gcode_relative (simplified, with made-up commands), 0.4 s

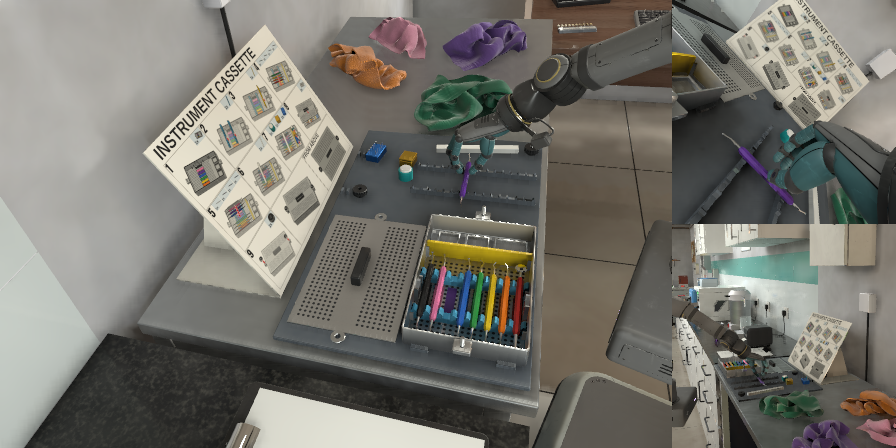R 483 36 51, 13 4 -99, 94 31 14, 10, tips 13 28 104, 18 51 105, 4 51 105. Base. Camera 189 779 642, 48 -57 -67, -82 -56 -11

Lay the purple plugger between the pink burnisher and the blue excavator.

G91 G1 X0.4 Y-0.6 Z-1.0 A0.0 B0.0 C0.0 S10.0
